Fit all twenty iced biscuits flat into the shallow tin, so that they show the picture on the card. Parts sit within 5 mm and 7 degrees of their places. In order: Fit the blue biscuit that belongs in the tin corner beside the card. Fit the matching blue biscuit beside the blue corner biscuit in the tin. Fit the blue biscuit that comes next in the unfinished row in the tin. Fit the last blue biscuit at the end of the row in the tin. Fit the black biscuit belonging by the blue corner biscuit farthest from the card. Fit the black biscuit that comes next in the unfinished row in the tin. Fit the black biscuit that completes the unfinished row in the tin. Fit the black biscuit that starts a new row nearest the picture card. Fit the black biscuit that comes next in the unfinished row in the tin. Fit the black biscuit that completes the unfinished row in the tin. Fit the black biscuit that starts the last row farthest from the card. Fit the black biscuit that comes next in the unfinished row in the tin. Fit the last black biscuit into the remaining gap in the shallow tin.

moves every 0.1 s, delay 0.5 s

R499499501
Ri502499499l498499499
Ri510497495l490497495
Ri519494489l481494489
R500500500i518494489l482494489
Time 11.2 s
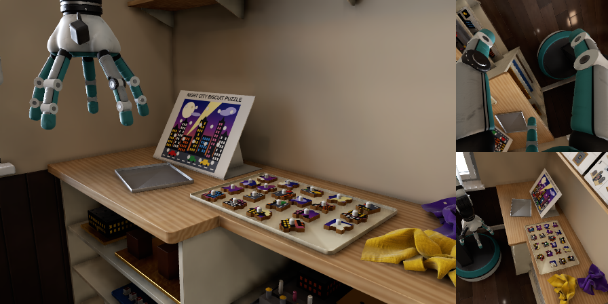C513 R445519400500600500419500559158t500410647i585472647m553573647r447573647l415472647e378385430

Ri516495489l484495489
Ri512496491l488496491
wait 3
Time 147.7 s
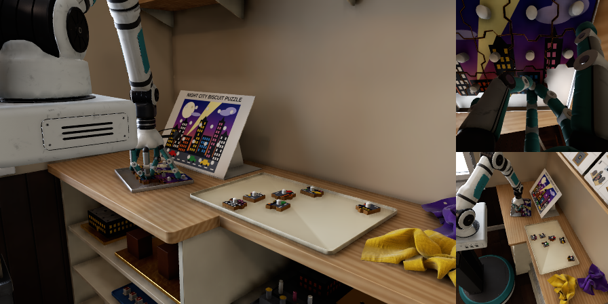C513 R436585533500600500454500411008t500488646i594469644m507510646r493510646l405469643e433439473

R502484497500502500500i513496491r496505501l490497493
R505481494500504500500t500496501i514496490
R515481487500508500500i511496491l492497494
R525484479500513500500i507498494l491497492
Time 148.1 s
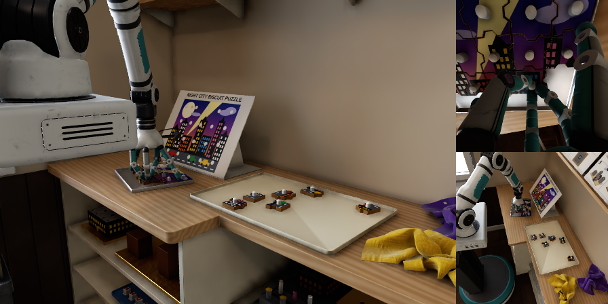C513 R436585533500600500454500411012t500486646i594469644m508511646r492511646l405469643e433439473

R536489470500519500500i505498496l492497493
R544493464500524499500i503499497
R548496461500526499500
R549498461500526500500i501500499l496499497
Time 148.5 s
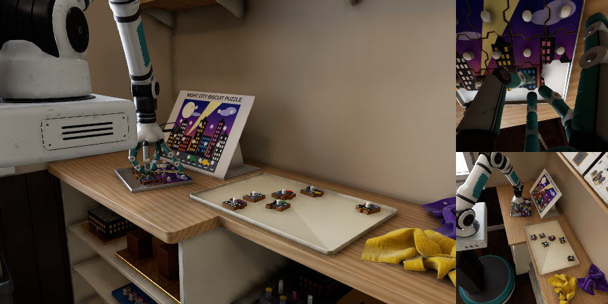C513 R439578530500600500448500415024t500480646i607465634m511516646r488516647l396466636e434433469

R549499461500526500500i504499496
R548499462499527499500i504499496
R548499462499527499500
R548500462500526500500i502499498
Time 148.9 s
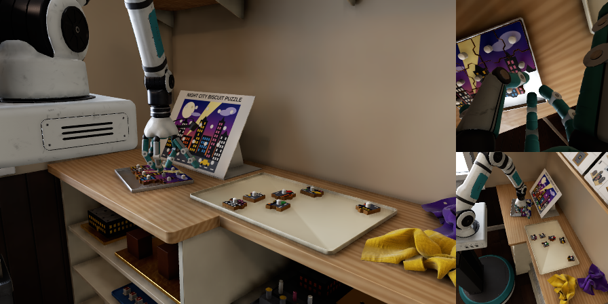C513 R458574516500600500422500437024t500480646i610464632m512516646r488516647l389464631e444426461

R547501462500526500500
R545503464499525499500
R537506469499521499500i504499497
R529508476500516499500
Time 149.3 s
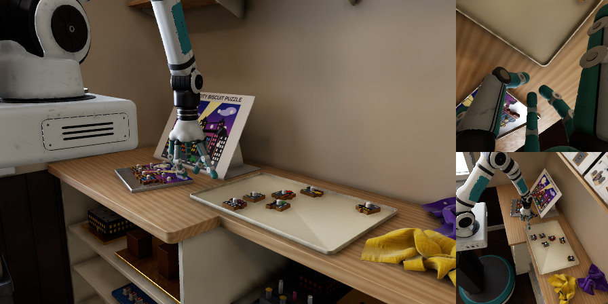C513 R479574500500600500404500473024t500480646i610464632m512516646r488516647l387464629e456423454

R518508485500510499500i502499498
R509507493
R504503497500501499500
hold
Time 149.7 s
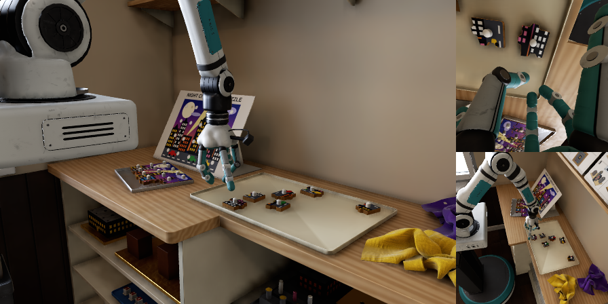C513 R497576486499600500400499507024t500480646i610464631m512516646r488516647l387464629e468424447

hold
hold
R500503499
R500507499t500501500r501499500
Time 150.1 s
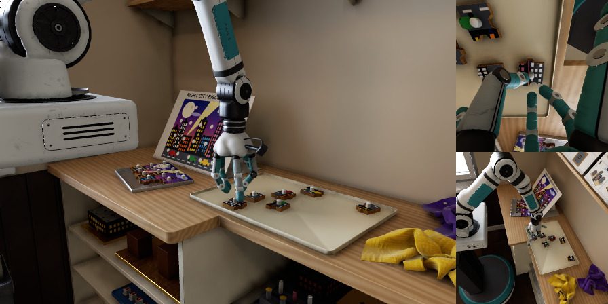C513 R504579481500600500402500519024t500480646i613463629m512516646r488516647l387464629e472426446

R500511499t500502499m499499499r501498499l501500501
R500513499t500505498i498501502m498497499r503496498l504501504
R500510498t500502501i500501500m499499501r502498500l500500501
R500505498t500504501m497496501r502497501
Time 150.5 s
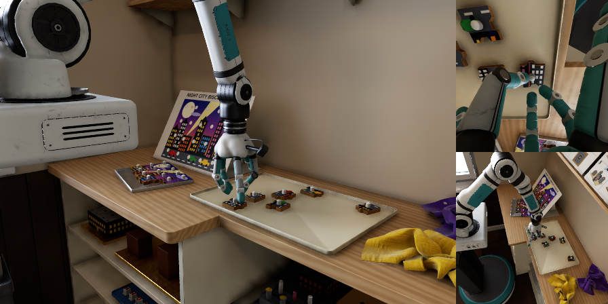C513 R504580481500600500402500519024t500480646i613463629m512516646r488516647l387464629e472426446

Ri501500499m498497501r502498501
Rt500505500m497496500r503496500
Rt500503500r502498500
Rt500504498i498500501m497496498r503496498l500500499
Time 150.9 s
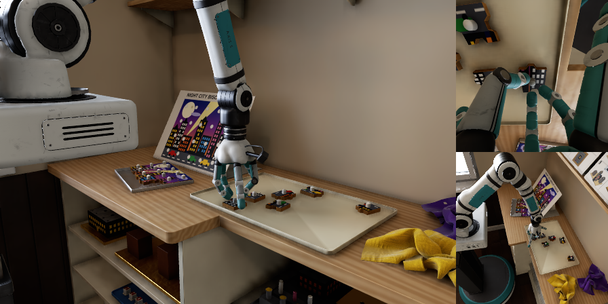C513 R504585481500600500402500519019t500483645i612463630m510515645r490514646l388464630e474430449

R500495499t500508496i494501505m495494496r505494496l503501502
R500490499i494502505m496494496l506502505
R497484500500499500500t500507496i494502505m496494496r504494496l506502505
R493480503500496500500t500507496i494502505l504501503
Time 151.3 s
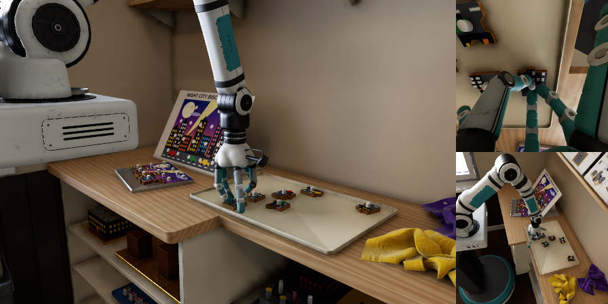C513 R504585481500600500402500519011t500487647i613464629m508511647r492511647l388464630e475430449

R484480510500490500500i494502505l502501502
R473482518500483501500i494502504r505494496l501500501
R461487526500476501500t500508496i494502504m495494496
R453493531500471500500t500508495i493502504r505493495l501500500
